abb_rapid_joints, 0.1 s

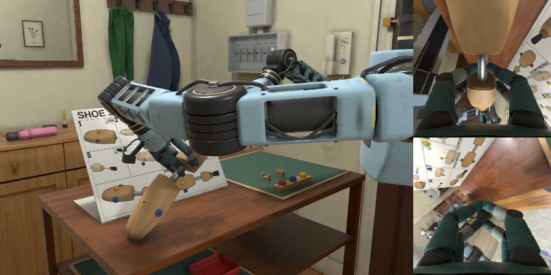R joints 38 67 -22 132 -87 74 33, 408 -156 226, 34 57 -75, -84 -19 -52, 0, tips 19 -5 130, 19 6 130, -19 6 130, -19 -5 130. L joints 82 21 -80 55 -59 95 4, 501 51 147, -40 -51 -76, 83 -55 -6, 11, tips 19 14 130, 19 -14 131, -19 -32 131, -19 31 131. Torso joints 723. Base. Camera 146 790 387, 36 -91 -21, -93 -37 0
T_ROB_R: MoveAbsJ [38.2,67.3,-22.1,132.4,-87.0,74.2,33.5], vmax, fine, tool0;
T_ROB_R: g_MoveTo 0.0;
T_ROB_R: Set_thumb [19.0,-4.5,129.6];
T_ROB_R: Set_index [18.6,6.3,130.4];
T_ROB_R: Set_middle [-18.6,6.1,129.7];
T_ROB_R: Set_ring [-18.6,-4.8,130.4];
T_ROB_L: MoveAbsJ [82.4,21.0,-79.8,55.2,-59.5,94.9,3.8], vmax, fine, tool0;
T_ROB_L: g_MoveTo 11.1;
T_ROB_L: Set_thumb [19.2,13.6,130.4];
T_ROB_L: Set_index [18.6,-13.7,130.5];
T_ROB_L: Set_middle [-18.6,-31.7,130.7];
T_ROB_L: Set_ring [-18.6,31.0,130.6];
Set_torso [722.6];
Set_base [0.0,0.0,0.0];

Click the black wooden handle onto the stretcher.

T_ROB_R: MoveAbsJ [46.0,55.4,-29.2,132.3,-96.0,73.2,34.8], vmax, fine, tool0;
T_ROB_R: Set_thumb [18.3,6.6,124.2];
T_ROB_R: Set_index [18.6,-14.3,119.0];
T_ROB_R: Set_middle [-18.6,-12.5,119.7];
T_ROB_R: Set_ring [-18.6,15.9,118.6];
T_ROB_L: MoveAbsJ [82.4,21.0,-79.7,55.1,-59.2,95.0,3.6], vmax, fine, tool0;
T_ROB_L: g_MoveTo 0.1;
T_ROB_L: Set_thumb [18.8,-4.3,122.5];
T_ROB_L: Set_index [17.6,13.3,115.6];
T_ROB_L: Set_middle [-19.6,0.3,119.7];
T_ROB_L: Set_ring [-19.6,-2.0,117.6];
Set_base [0.1,0.2,0.0];
